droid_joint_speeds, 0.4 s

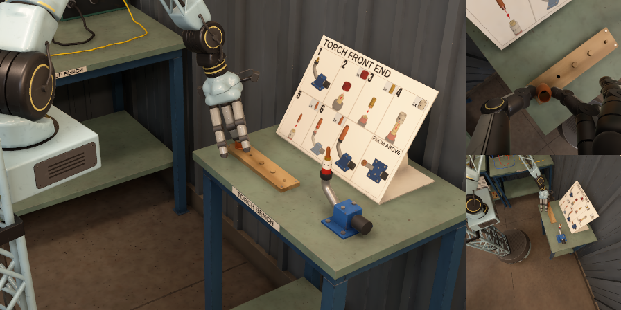R joints -32 47 -29 117 14 12 137, 679 4 921, 20 -27 -94, -75 -66 3, 23, tips 0 -24 175, 30 109 168, 0 22 177, -30 110 169. Torso joints 618. Base. Camera -516 -1257 1880, 59 63 -51, 74 -68 1

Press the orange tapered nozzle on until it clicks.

[0.03, -0.04, 0.03, 0.01, -0.18, 0.01, 0.16, 0.95, 0.000, 0.000, 0.000, 0.000, -0.023, 0.014, 0.000, 0.003, 0.001, 0.000, -0.011, 0.007, 0.000, 0.000, 0.000, 0.000]
